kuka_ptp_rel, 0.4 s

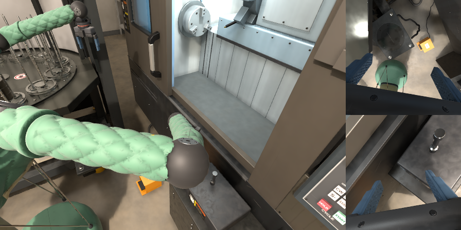R joints 42 93 -73 112 45 -74 123, 516 -783 777, 7 -56 -82, -100 -6 -4, 80. L joints 91 22 -74 90 90 -106 68, 808 -18 1146, 0 0 -100, 0 -100 0, 110. Torso joints 653. Camera -177 -833 1580, 74 20 -64, 27 -96 0

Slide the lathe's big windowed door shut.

R: PTP_REL {A1 2.19, A2 -4.29, A3 3.88, A4 3.61, A5 -3.38, A6 -4.15, A7 -3.36}
